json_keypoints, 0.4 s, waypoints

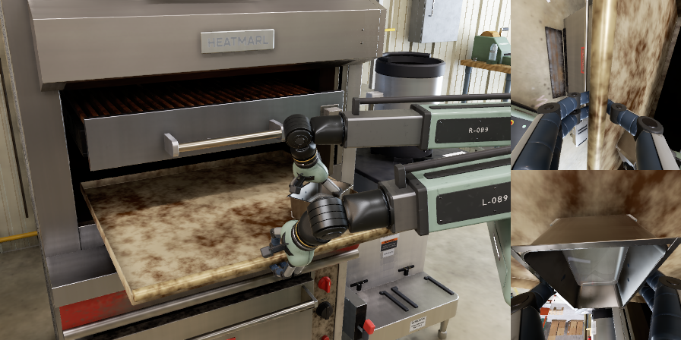R 542 -69 943, -14 -49 -86, 96 -29 0, 90, tips 0 -53 146, 12 53 147, -12 54 147. L 574 216 917, 49 -50 -71, 51 -50 70, 11, tips 0 17 145, 12 -11 146, -12 -11 146. Camera 330 1107 1471, 29 -89 -36, -95 -31 0
{"right": {"points": [559.7, -10.9, 1046.4, 489.9, -53.2, 942.7, 595.0, -85.2, 943.2], "thumb": [0.0, -53.2, 145.8], "index": [11.5, 53.2, 146.9], "middle": [-11.5, 54.4, 146.6]}, "left": {"points": [514.3, 275.9, 1002.5, 581.3, 208.5, 927.7, 565.8, 223.8, 906.3], "thumb": [0.0, 17.2, 144.8], "index": [11.5, -10.5, 146.0], "middle": [-11.5, -10.6, 146.0]}}

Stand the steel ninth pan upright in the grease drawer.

{"right": {"points": [560.6, -11.9, 1042.3, 483.7, -51.8, 938.8, 601.9, -87.7, 938.5], "thumb": [0.0, -64.3, 145.5], "index": [11.5, 64.4, 146.7], "middle": [-11.5, 64.5, 146.4]}, "left": {"points": [513.8, 277.4, 1004.4, 578.5, 212.3, 926.5, 568.4, 222.2, 912.4], "thumb": [0.0, -1.3, 136.3], "index": [11.5, 6.3, 138.1], "middle": [-11.5, 6.8, 137.6]}}
